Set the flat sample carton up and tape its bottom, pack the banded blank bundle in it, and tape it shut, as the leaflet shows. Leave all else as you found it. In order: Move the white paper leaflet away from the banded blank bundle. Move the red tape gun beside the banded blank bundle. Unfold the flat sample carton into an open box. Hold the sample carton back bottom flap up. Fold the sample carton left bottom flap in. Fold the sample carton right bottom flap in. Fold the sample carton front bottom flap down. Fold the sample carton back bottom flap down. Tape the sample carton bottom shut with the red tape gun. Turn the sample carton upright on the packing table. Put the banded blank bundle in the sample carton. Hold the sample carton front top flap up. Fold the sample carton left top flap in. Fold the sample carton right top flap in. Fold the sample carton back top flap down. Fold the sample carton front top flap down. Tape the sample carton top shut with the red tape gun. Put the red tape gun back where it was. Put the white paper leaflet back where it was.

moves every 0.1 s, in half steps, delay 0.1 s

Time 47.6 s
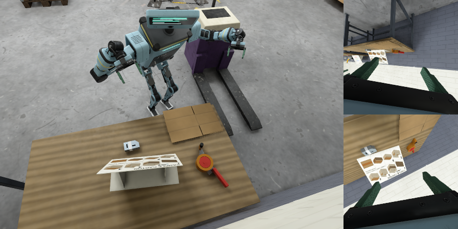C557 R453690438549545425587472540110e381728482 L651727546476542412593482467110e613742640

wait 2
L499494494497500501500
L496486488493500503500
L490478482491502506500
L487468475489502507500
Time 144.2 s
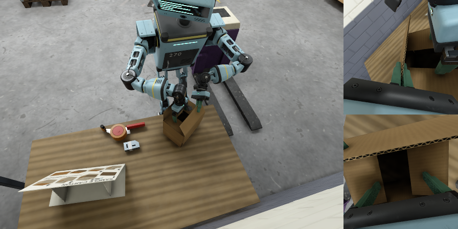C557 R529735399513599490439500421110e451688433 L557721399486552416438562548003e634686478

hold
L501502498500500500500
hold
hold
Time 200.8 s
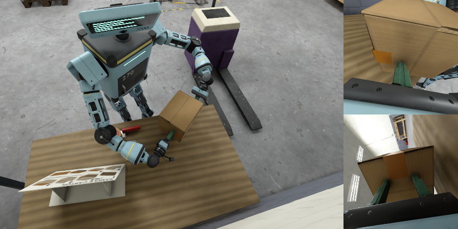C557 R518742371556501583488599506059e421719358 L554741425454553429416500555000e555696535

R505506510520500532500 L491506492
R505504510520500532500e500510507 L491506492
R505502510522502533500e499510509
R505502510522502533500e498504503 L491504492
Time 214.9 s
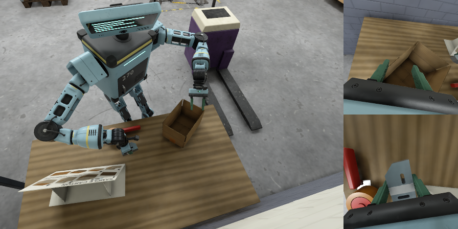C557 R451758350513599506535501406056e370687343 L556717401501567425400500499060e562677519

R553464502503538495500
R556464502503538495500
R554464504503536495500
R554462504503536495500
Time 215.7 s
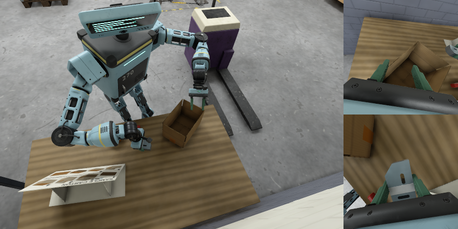C557 R475745351522598500479505402056e388695341 L556717401501566425400500499060e562677519

R556464502502536494500
R553462502503536495500
R553462502503538495500
R553462502503536495500
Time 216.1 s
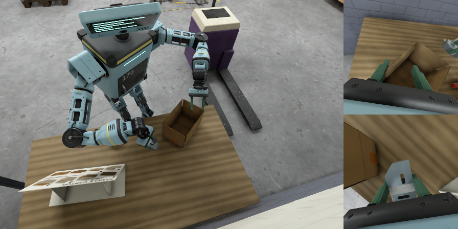C557 R487739351525597496453508412056e400697341 L556717401501566425400500499060e562677519

R553464502503536495500
R553462502503538495500
R552464504503536495500e556496505
R553462502502536494500e557492507
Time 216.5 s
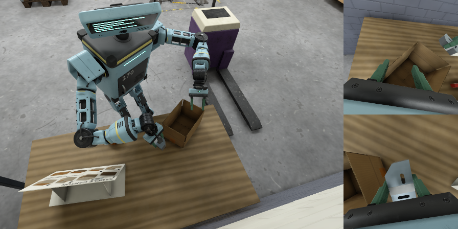C557 R499733351526596491430512429056e413698342 L556717401501567425400500499060e562677519

R550462503503536495500e557494510
R553460502504538493500e558492513
R550464503503538495500e558490513
R552462504502536494500e559488516
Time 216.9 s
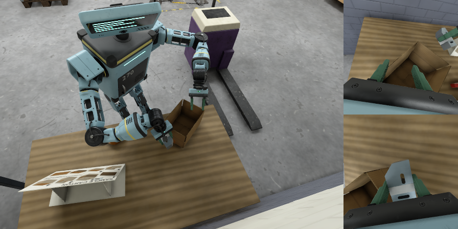C557 R510726351527595486414517452056e425696345 L556717401501567425400500499060e562677519

R552462504503536495500e559486518
R553462502503536495500e558482520
R553462502503538495500e559480523
R550464503503538495500e558480525
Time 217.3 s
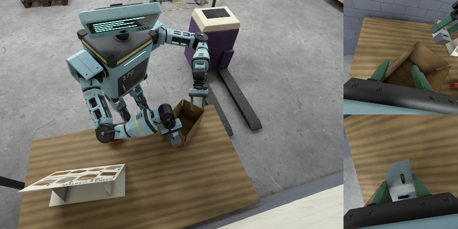C557 R522720352525595481405521478056e439693350 L556717401501566425400500499060e562677519

R547464504502534494500e551478525
R528474504500520496500e533484516
Re508492505
R497494501
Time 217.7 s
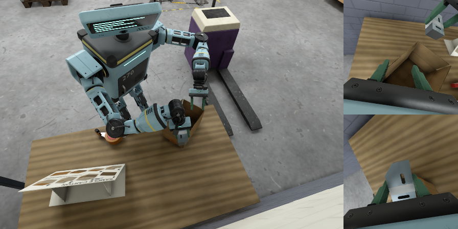C557 R530715352524594477403524498056e446691353 L556717401501566425400500499060e562677519

hold
R499492502500500500500
B500502499
R498492503 B500505496
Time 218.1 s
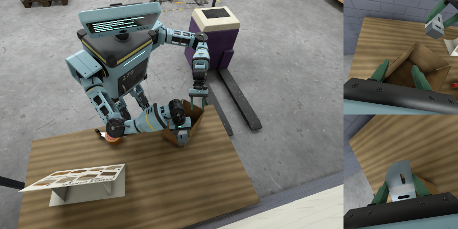C557 R530715352523595477403524498056e446690353 L556717401501567425400500499060e562677519

B499508492
B498512489
B498515487
B498518485
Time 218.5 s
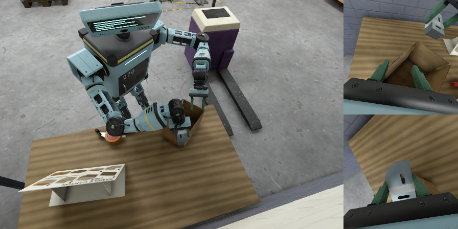C557 R529715353523595477403524500056e445690357 L556717401499567425400500502060e566677519

B498521482
B498525479
B498527476
B498529474
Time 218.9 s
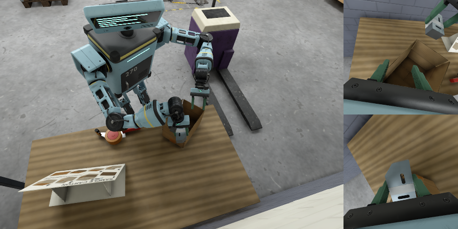C557 R527715356522595475403524506056e444690365 L557717403494567426400500508060e574677519

B498531472
B497534471
B497535470
B497536468
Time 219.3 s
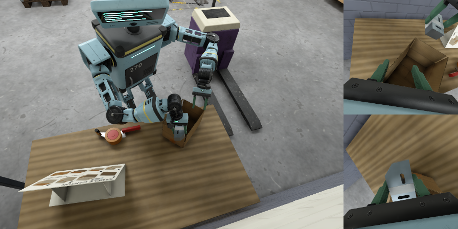C557 R525715359519595474404524514056e443690376 L559717404488567426401500516060e586677519

B497538467
B497538467
B497539466
B497539465
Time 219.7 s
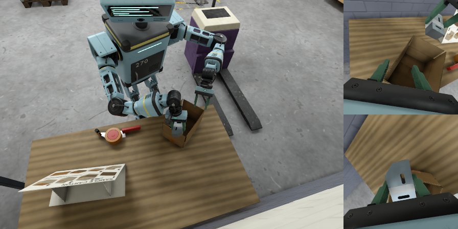C557 R523715364517594472406524523056e442690390 L561717405481567428403500526060e600677516

B497539465
B497539466
B497539467
B497537468
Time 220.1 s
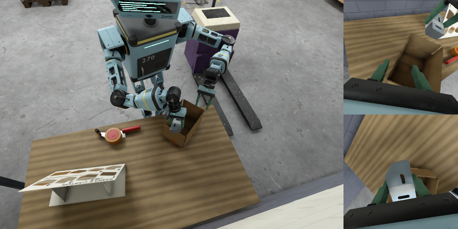C557 R521715369514594470409524533056e444690403 L563717406473567430407500536060e613677513

B497536468
B497534470
B497532472
B498531473
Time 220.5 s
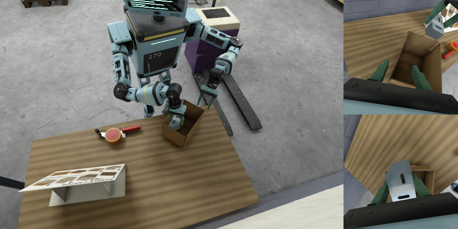C557 R520715374511594469412524541056e446690415 L566717407467566433410500544060e625677508

B498529475
B498525478
B498522480
B498520482
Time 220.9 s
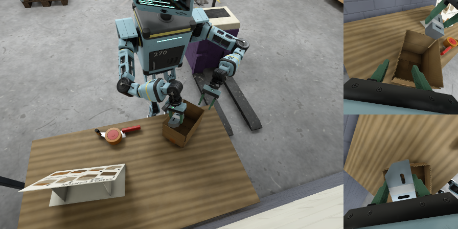C557 R520715378508595468415523548056e448690423 L568717407462566436414500551060e633677504

B498517485
B498514488
B499510492
B499506495
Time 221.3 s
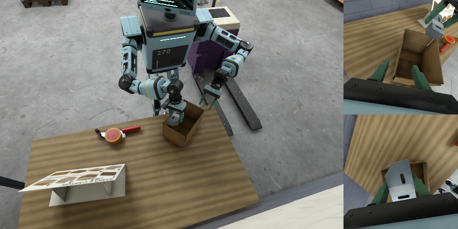C557 R519715380507595468417524551056e450690428 L568717407459566437416500554060e638677502

B500503497
hold
hold
hold
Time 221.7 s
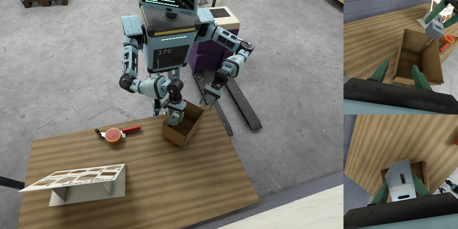C557 R519715381507595468418524552056e450690428 L568717407459566438416500555060e638677502

hold
hold
Re488478493
R501492503e480458487
Re479448489
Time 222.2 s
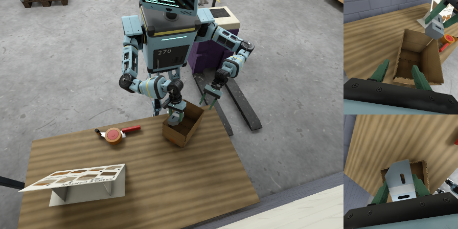C557 R519716381507594468418524552056e448687427 L568717407459567438416500555060e639677502

R498490503e480446490
R498492503500500500500e482444491
Re485446493
Re489446495
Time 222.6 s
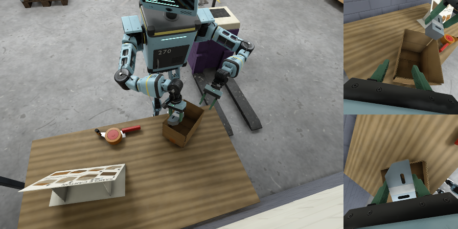C557 R519716381507595468418523552056e445676425 L568717407459567438416500555060e638677502

Re492444497
Re495446497
R498490503e498444499
Re500446500
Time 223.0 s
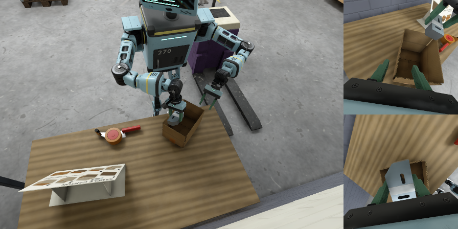C557 R519716381507594468418524552056e443665425 L568717407459567438416500555060e638677502

R499488502e502460501
R499492502500500500500e503484499
Re503496499
hold
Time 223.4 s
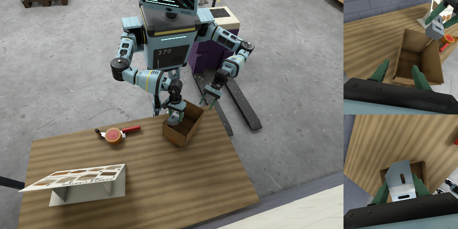C557 R519716381507595468418523552056e443660425 L568717407459567438416500555060e638677502

hold
L498536492
L494566480500502500500
L491576473
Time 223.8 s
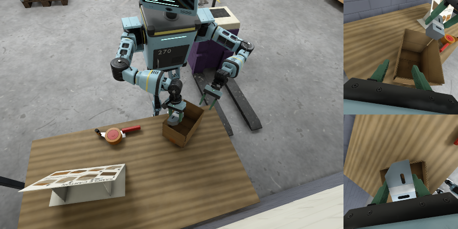C557 R519715381507594468418524552056e443660425 L568722406459567438417500555060e637680500

L489564472500502500491
L487552475
L484540476500500500490
L483530475
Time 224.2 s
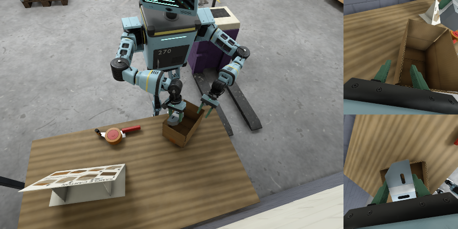C557 R519716381507594468418524552056e443660425 L565735400458567439417500556045e631686495

L482528477
L488516485
L496504495
hold
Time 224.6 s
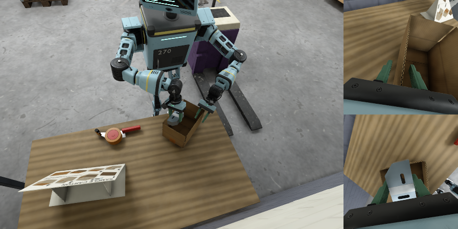C557 R519716381507595468418524552056e443660425 L562740395458567439417500556044e628689492

L501498503500500500460
L501500503500500500460
L502500501500500500460
L500500500500500500472
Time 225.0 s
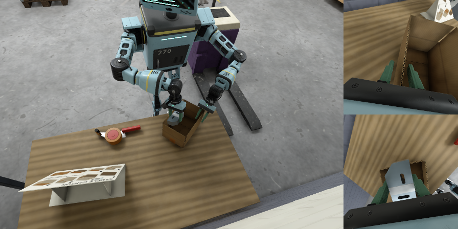C557 R519716381507594468418524552056e443660425 L563740395458567439417500556021e628689492

L499498502
L499498502
hold
hold
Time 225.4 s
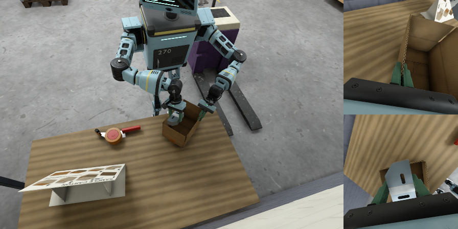C557 R519716381507595468418524552056e443660425 L563740395458567439417500556003e628689492

hold
hold
L499496502
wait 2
L501498503
hold
R504494505502500501500
R520514517514502509500
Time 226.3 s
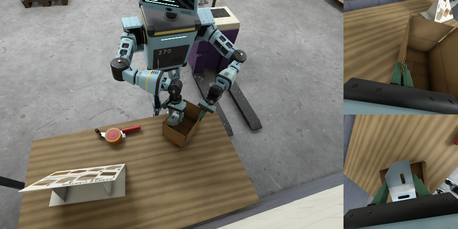C557 R519716381507595468418524552056e444660425 L563740395458567439417500556003e628689492

R537538531526502514500
R545550538530502516500
R539552532528502515500
R523560519515502510500e557532507
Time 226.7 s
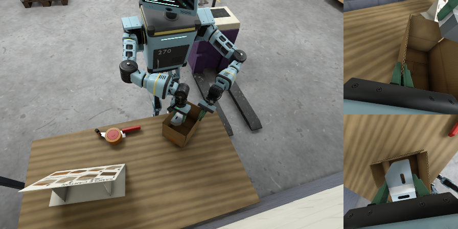C557 R527725387497599487417505556056e461666426 L563740395458567439417499556003e628689492

R510572511e526536504
R501576503500500500500e510540504 Le502494497
R499578502e511542505
R500576500e512542507
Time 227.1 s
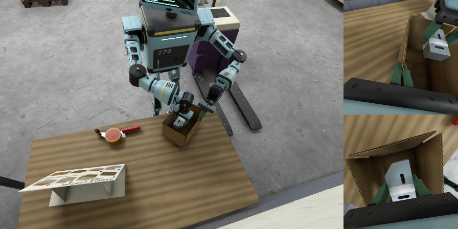C557 R529743388494599492418500557056e465676427 L563740395458567439417500556003e628688491

R502576501e515542510
R501576503e518542509
R501576503e520542513
R501566503e519538514
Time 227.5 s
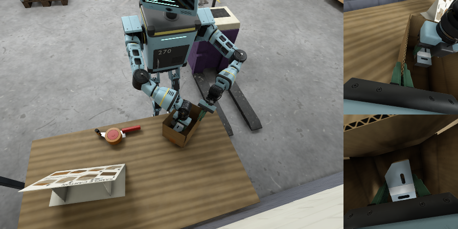C557 R529762388494599491417500556056e469686430 L563740395458567439417500556003e628688491

R502550501e519530514
R502538501e517522511
R501530503e514518509
R499514502e507510504
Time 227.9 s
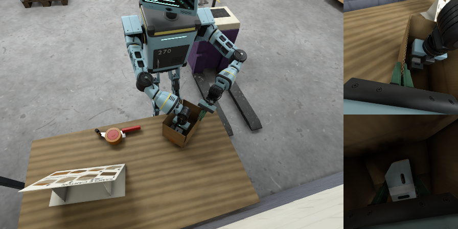C557 R529774388494599491417500556056e473692433 L563740395458567439417500556003e628688491

R499508502501500498520e502502501
Re503502499
hold
hold
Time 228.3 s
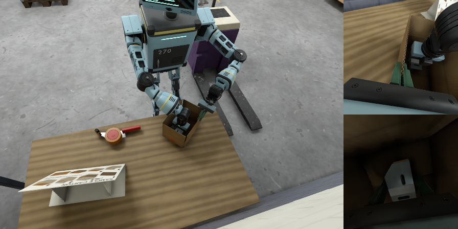C557 R529776388494599491417500556076e473692433 L563740396458567439417500556003e628688492

hold
hold
hold
R498454499
R497408501
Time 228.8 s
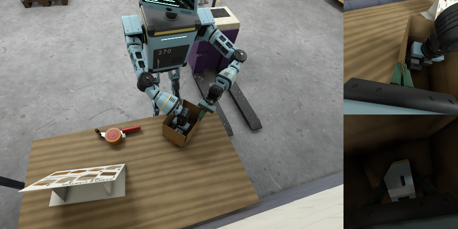C557 R529773388494599492417500556076e472691432 L563740396458567439417500556003e628688491

R498384499499500502500
R499390502e477436481
R500388500e480434483
R497390501e481438488
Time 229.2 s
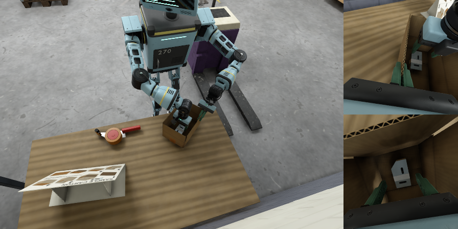C557 R529748388494599491418500557076e465677427 L563740396458567439417500556003e628688491

R497392505e484442492
R499400509500498500503
R501438510500486500500
R501470510500472500503
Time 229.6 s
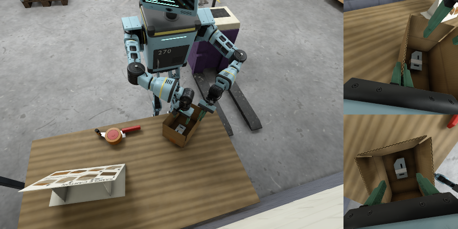C557 R529728390495599491415500553079e462667426 L563740396458567439417500556003e628688491

R499490509500464500500
R500492507500462500503
R500494507498462499500
R501494510498462499503
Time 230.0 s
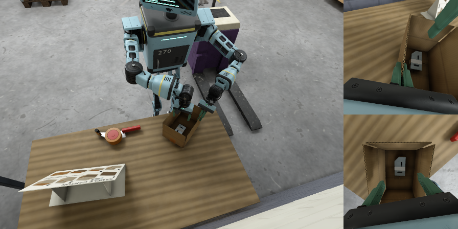C557 R529727391497599489404501528085e459666425 L563740395458567439417500556003e628688491

R501494510498462499500e488490500
R501494510498464499503
R501496510499462502500
R500500514499462502503
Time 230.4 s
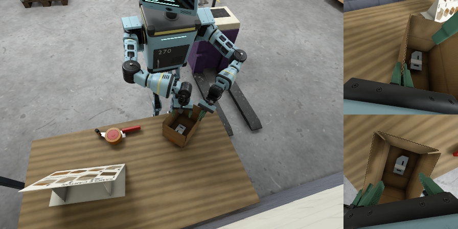C557 R529726393501599487400501499091e457665425 L563740395458567439417500556003e628688491

R501496513498462499500
R500496512498462499503
R500498512500462500500
R501496513500462500504
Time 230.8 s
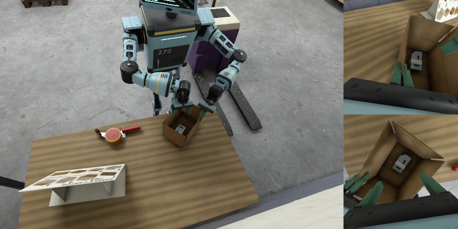C557 R530725396505599487404501471097e454665425 L563740395459567439417500556003e628688491

R500496514498462499500
R500496514498464499503e489494498
R501496513500464500500e491492499
R501496513500462500503
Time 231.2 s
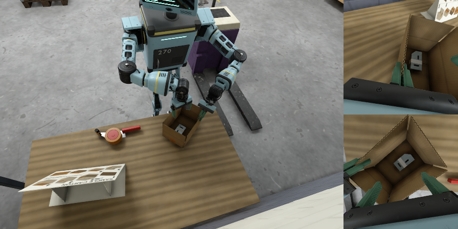C557 R530724399508599488416501445104e452664425 L563740395458567439417500556003e628688491

R501496513498462499500
R499498513498462499503
R499498513498462499500
R501498513500466500500
